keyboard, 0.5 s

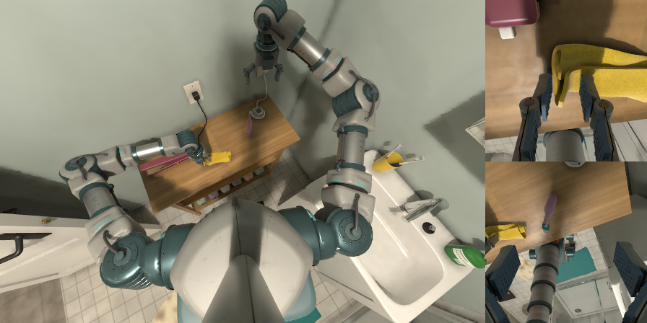R 71 511 510, 0 100 0, 99 0 14, 96. L -181 808 314, 9 99 4, 92 -10 37, 30. Base. Head -8 69. Camera 1666, 0 93 36, 100 0 0

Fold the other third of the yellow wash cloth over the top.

L> d22 r44 s13 k2 j3 z42
